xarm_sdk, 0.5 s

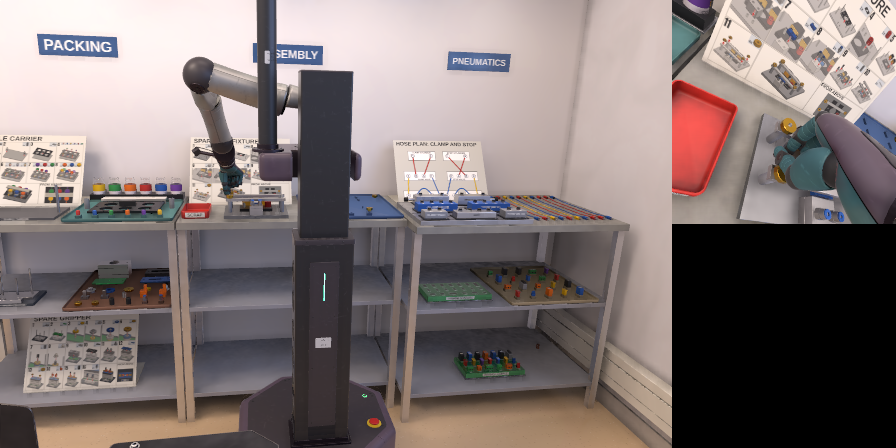R 429 298 83, 1 1 -100, 98 -22 1, 0, tips 26 60 115, 17 57 123, 7 45 62, -10 43 56, -22 42 51. Base. Camera -1489 186 472, 96 -15 -25, -15 -99 3
arm.set_servo_cartesian([428.7, 298.0, 83.4, 179.7, -0.6, 77.3])
arm.set_gripper_position(0)
arm.move_thumb(26.1, 59.5, 115.2)
arm.move_index(16.6, 57.0, 123.0)
arm.move_middle(6.5, 45.2, 62.2)
arm.move_ring(-10.1, 43.1, 55.9)
arm.move_little(-22.1, 42.3, 50.8)
base.move(0.0, 0.0, 0.0)

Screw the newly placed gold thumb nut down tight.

arm.set_servo_cartesian([428.5, 297.2, 83.8, 179.7, -0.5, 77.3])
arm.move_thumb(16.6, 40.4, 121.6)
arm.move_index(14.1, 62.0, 125.8)
arm.move_middle(6.6, 45.2, 62.3)
arm.move_ring(-10.5, 43.3, 55.4)
arm.move_little(-21.9, 41.7, 50.8)
base.move(-0.2, -0.1, 0.0)
